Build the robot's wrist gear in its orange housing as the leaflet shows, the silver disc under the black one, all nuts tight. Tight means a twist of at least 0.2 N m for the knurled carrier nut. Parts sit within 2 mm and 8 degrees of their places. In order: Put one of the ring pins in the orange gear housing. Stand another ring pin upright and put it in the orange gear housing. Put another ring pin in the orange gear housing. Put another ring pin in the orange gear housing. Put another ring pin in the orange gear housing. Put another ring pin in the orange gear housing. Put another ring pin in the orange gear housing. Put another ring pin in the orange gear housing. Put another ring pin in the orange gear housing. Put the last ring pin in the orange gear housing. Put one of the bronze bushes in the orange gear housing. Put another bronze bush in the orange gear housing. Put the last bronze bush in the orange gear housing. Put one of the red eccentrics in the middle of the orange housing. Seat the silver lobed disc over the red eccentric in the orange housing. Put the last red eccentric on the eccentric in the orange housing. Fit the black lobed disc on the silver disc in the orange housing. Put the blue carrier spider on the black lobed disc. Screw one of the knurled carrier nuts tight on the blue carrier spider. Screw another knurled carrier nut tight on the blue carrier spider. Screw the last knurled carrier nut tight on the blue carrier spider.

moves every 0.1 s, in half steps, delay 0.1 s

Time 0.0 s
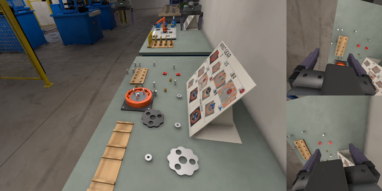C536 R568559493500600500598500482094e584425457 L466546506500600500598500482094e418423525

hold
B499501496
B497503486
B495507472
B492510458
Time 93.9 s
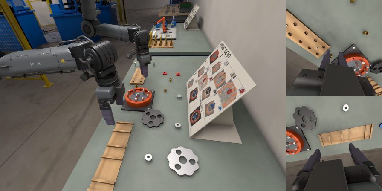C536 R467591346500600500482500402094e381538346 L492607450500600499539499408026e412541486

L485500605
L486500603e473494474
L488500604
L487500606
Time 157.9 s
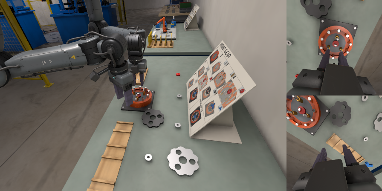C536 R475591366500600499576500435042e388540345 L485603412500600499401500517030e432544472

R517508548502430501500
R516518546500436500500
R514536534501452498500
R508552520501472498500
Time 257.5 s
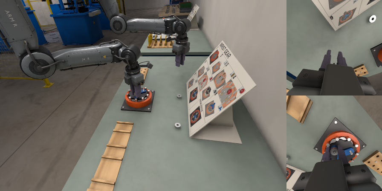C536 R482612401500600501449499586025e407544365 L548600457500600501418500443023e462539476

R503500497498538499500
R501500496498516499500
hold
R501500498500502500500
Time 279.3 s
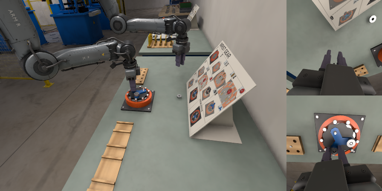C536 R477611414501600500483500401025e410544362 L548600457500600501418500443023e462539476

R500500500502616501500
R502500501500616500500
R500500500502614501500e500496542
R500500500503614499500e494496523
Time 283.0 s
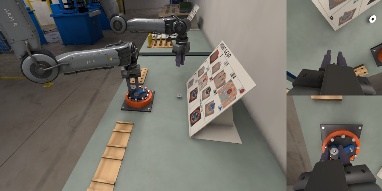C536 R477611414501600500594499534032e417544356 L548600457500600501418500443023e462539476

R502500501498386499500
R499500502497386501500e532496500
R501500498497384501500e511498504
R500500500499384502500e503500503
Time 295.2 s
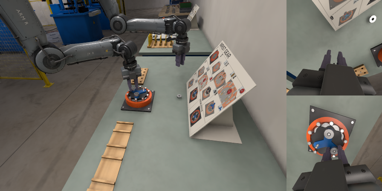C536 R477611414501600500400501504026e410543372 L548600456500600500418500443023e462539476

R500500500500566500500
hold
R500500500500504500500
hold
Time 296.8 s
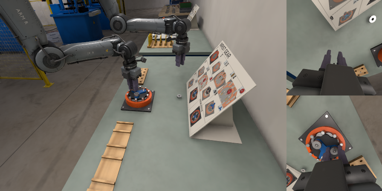C536 R477611414500600500420500560025e410543373 L548600456500600501418500443023e462539476

R500500500501500498507
hold
hold
hold
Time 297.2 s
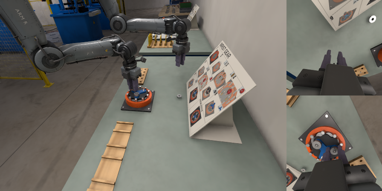C536 R477611414501600500420501560032e409543374 L548600456500600501418500443023e462539476

hold
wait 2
R502482501e523506470 L498500482500490500517
R503464499e544508439 L492500461500478500500
R501454484500494500500e551506414 L488500428500462500500
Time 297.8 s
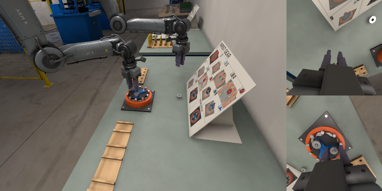C536 R477609414501600500420501560032e414544367 L547600454500600501421500439023e462539475

R497452472499486502500e539500405 L482502403500446500500
R497468440499470502500e498498419 L479502389501438498500
R498488413499454502500e457498441 L479504389501436498500
R495498397499446502500e433498456 L478520391498438499500
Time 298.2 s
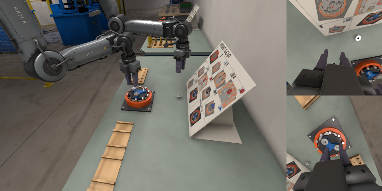C536 R478600404501600500411501546032e415543349 L544600432501600501453501412040e462538468

R498500389500442500500e426496470 L480538396498442499500
R501500386500440500500 L485558421500454500500
R500502388500440500500 L490572450500470500500
R499502390500440500500 L495560477498486499500
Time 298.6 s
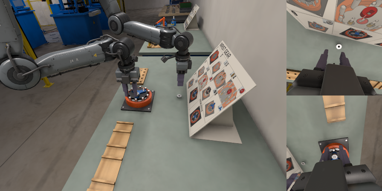C536 R478600380500600500400500503032e398542347 L540611413500600501491501400040e466534459

R498500389498440499500 L498538493
R501500392498442499500 L500518500
R501500399498446499500
R499500422500458500500
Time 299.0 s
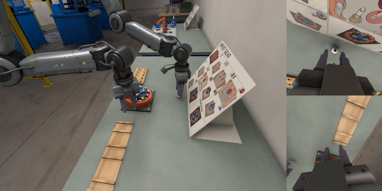C536 R477600355500600500409501459032e390541355 L539618411500600500494500400040e467533457

R500500451499474502500
R501500477497488501500
L502500501
hold
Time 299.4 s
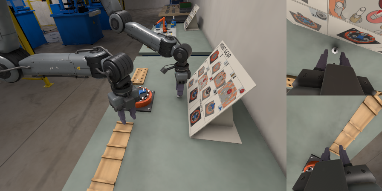C536 R477600346500600500417500444032e390541356 L539618411500600500494500400040e467534457

hold
L500500500
hold
L500504500
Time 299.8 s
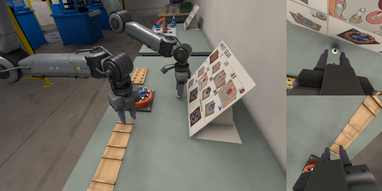C536 R477600346500600500417500444032e390541356 L539618411500600500494500400040e467533457

L501518498
L502530494500498500500
L501534496
L501528498
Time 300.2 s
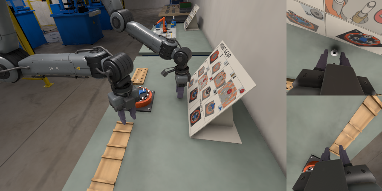C536 R477600346500600500417500444032e390541356 L540624410500600500495500400040e470531455

L500516500
L500504500
hold
L499502502500500500460
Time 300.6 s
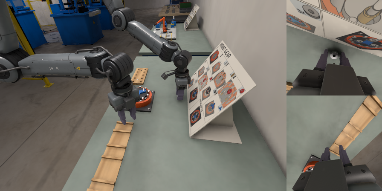C536 R477600346500600500417500444032e390541356 L540626410500600500495500400040e471530454

L500500500
hold
hold
hold
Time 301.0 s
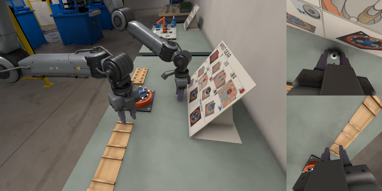C536 R477600346500600500417500444032e390541356 L540626410500600500495500400029e471530454

hold
hold
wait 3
L487484500500484500500
L474464502500464500500
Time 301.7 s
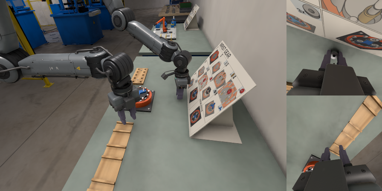C536 R477600346500600500417500444032e390541356 L540625410500600500497500400024e469532455

L455438502502438501500
L440414503502414501500
L426418500500398500500
L421440503500392500500
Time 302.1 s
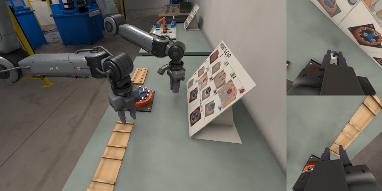C536 R477600346500600500417500444032e390541356 L526608410501600500558500418024e453539460

L420466500500390500500
L422488501502390501500
L421498503501388503500
L421500503500388500500
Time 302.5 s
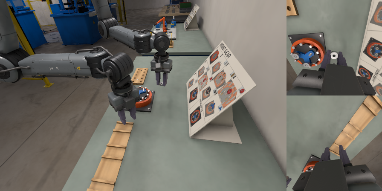C536 R477600346500600500417500444032e390541356 L511604411501600500598500478024e446542465

L423502503500392500500e481506530
L427502503502398501500e482508540
L444500504502420501500e490506535
L463500502500446500500e488504521
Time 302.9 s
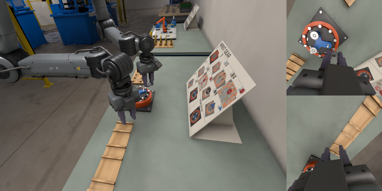C536 R477600346500600500417500444032e390541356 L495604411501600501584499554024e443543473

L482508498499472502500e484504505
L494514500e482502492
L500510500
hold
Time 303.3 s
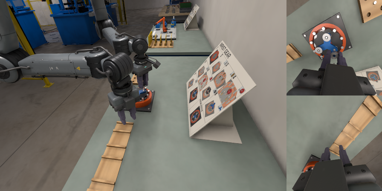C536 R477600346500600500417500444032e390541356 L491606411499600501573500568024e439543472

hold
hold
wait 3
L499504502498500499500
L499510502
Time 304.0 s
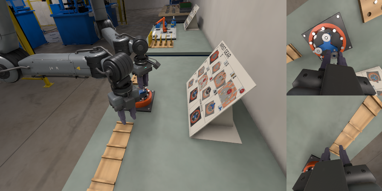C536 R477600346500600500417500444032e390541356 L491606411500600500573500568024e438543472

L499514502
L500516500
L500514500
L500510500
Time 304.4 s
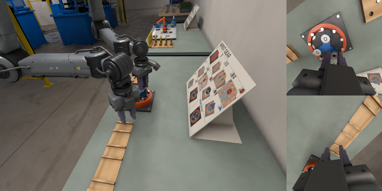C536 R477600346500600500417500444032e390541356 L491609411500600500573500568024e434543469

L500504500499500497500
hold
hold
L502502501500548500500
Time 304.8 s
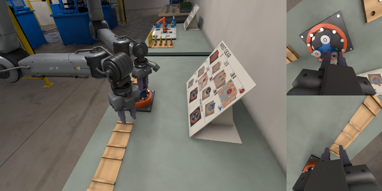C536 R477600346500600500417500444032e390541356 L491610411501600500573500568024e433543469

L502502501500598500500
L502502501501616498500
L502502501501618498500
L502502501501618498500
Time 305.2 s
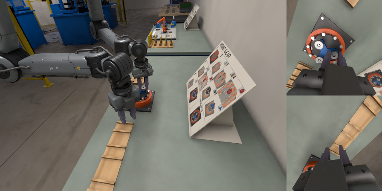C536 R477600346500600500417500444032e390541356 L491610411500600499600500505024e433544475

L502502501501616498500
L502502501501616498500
L502502501501618496500
L502502501501618496500
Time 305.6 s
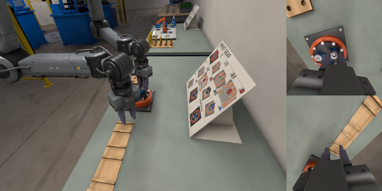C536 R477600346500600500417500444032e390541356 L491610411500600499567500425024e432544479

L502502501501618498500
L502502501501618498500
L502502501501616498500
L502502501501616498500
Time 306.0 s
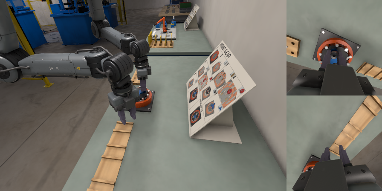C536 R477600346500600500417500444032e390541356 L491610411500600499483499401024e433544481

L502502501501618498500
L502502501501618498500
L502502501501616498500
L502502501501616498500
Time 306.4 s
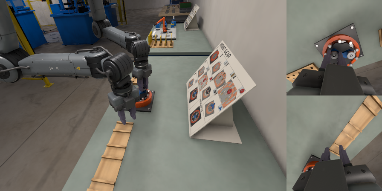C536 R477600346500600500417500444032e390541356 L491610411500600499413500451024e435544480

L502502501501618498500
L502502501501618498500
L502502501501618498500e546496495
L502502501501618496500
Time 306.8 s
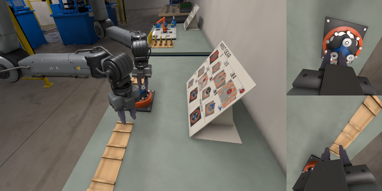C536 R477600346500600500417500444032e390541356 L491610411499600499412500547024e442543478

L502502501501618496500
L502502501501618498500e532496505
L502502501501616498500e509500505
L502502501501616498500e502500507
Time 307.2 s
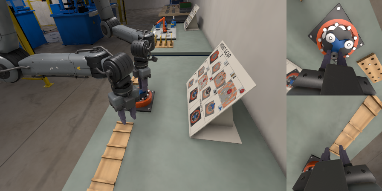C536 R477600346500600500417500444032e390541356 L491610411500600500471500596024e448543477

L502502501501618498500e506498506
L502502501501618498500e506500506
L502502501500618500500e501500504
L502502501500616500500e502500505
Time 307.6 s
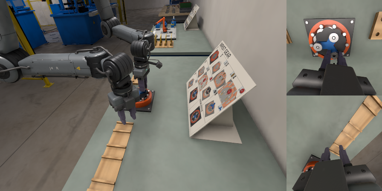C536 R477600346500600500417500444032e390541356 L491610411500600500565500576024e448543478

L502502501500608500510e509500505
L502502501500568500508
Le504500506
L502502501500504500500
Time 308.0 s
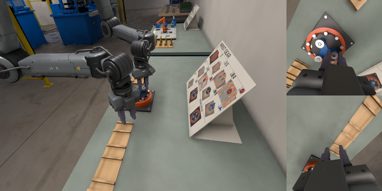C536 R477600346500600500417500444032e390541356 L491610411500600500594500533033e449542478

L500500500500492500500
L501500498498450499500
L500500500500406500500
L497500501500388500500
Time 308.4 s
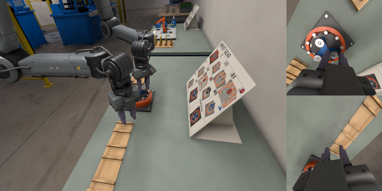C536 R477600346500600500417500444032e390541356 L491610411500600500576500565032e445543478

L498500499500386500500
L499500502500386500500
L500500500501384498500
L500500500501386498500
